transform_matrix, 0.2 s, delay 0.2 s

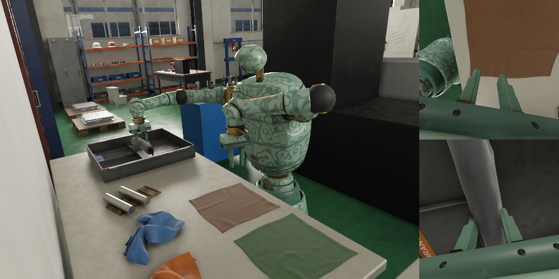R 614 -415 78, 0 0 -100, -100 -3 0, 36. L 444 230 132, -1 0 -100, 97 -25 0, 30. Base. Camera 1020 1025 570, -48 -82 -32, -85 52 -7
right matrix: 0.030 -1.000 -0.002 0.614 -1.000 -0.030 -0.004 -0.415 0.004 0.003 -1.000 0.078; gripper: 0.036
left matrix: 0.254 0.967 -0.005 0.444 0.967 -0.254 0.000 0.230 -0.001 -0.005 -1.000 0.132; gripper: 0.030
base: 0.000 0.000 0.000

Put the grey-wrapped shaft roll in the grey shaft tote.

right matrix: 0.031 -1.000 -0.001 0.612 -1.000 -0.031 -0.004 -0.415 0.004 0.001 -1.000 0.053; gripper: 0.026
